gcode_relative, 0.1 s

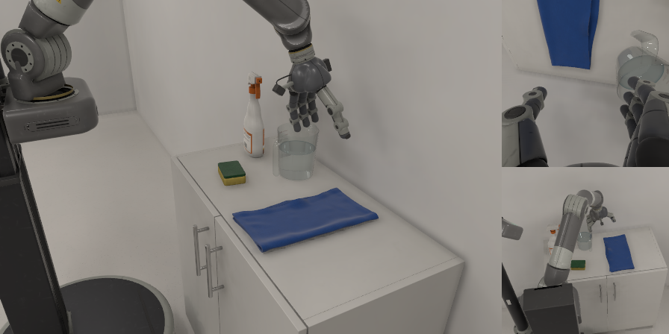R 678 -318 202, 29 -16 -94, 0 99 -17, 142, tips 0 -83 176, 30 83 178, 0 82 178, -30 83 178. Camera 81 -1112 573, 39 80 -45, 90 -44 0

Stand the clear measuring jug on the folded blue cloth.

G91 G1 X-9.2 Y21.0 Z1.5 A1.9 B-3.4 C0.9 S146.5
